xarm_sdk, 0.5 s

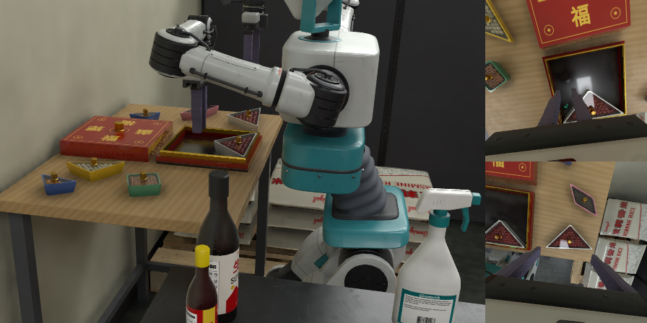R 297 -405 197, 0 0 -100, 0 -100 0, 128. L 373 -52 97, 0 0 -100, -5 -100 0, 28. Base. Camera 3 1379 562, 16 -92 -36, -98 -18 3
right.set_servo_cartesian([296.7, -405.4, 197.4, -179.9, 0.0, 0.1])
right.set_gripper_position(850)
left.set_servo_cartesian([372.9, -51.8, 97.4, 179.8, 0.3, -2.6])
left.set_gripper_position(187)
base.move(0.0, 0.0, 0.0)

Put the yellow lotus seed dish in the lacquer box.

right.set_servo_cartesian([296.6, -405.5, 197.4, -180.0, 0.0, 0.1])
left.set_servo_cartesian([445.6, 0.9, 99.0, 179.8, 0.4, 9.7])
left.set_gripper_position(207)
